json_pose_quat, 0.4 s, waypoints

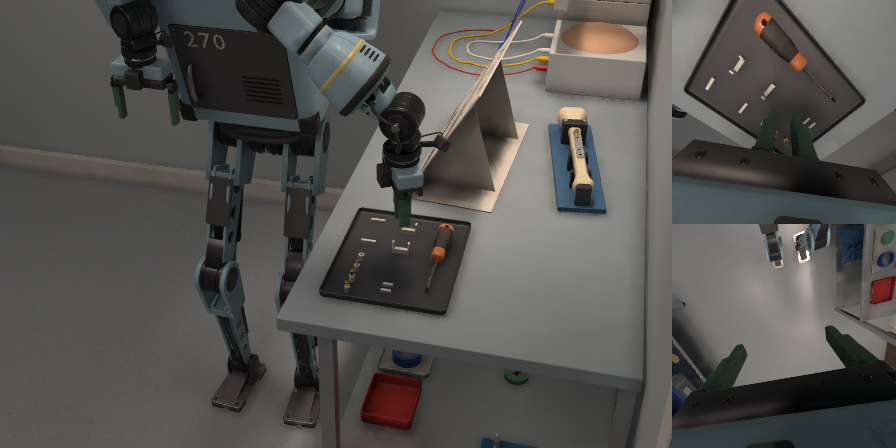R 278 -111 203, 0 0 -100, 0 100 0, 110. L 379 454 114, -1 1 -100, 87 50 0, 20. Base. Camera 1792 782 1060, -79 -26 -55, -29 96 -2
{"right": {"position": [0.278, -0.111, 0.203], "rotation": [0.001, 0.000, 1.000, 0.000], "gripper": 0.110}, "left": {"position": [0.379, 0.454, 0.114], "rotation": [0.008, -0.500, -0.866, -0.002], "gripper": 0.020}, "base": [0.000, 0.000, 0.000]}

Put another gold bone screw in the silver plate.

{"left": {"position": [0.424, 0.376, 0.067], "rotation": [0.006, -0.333, -0.943, -0.001]}}
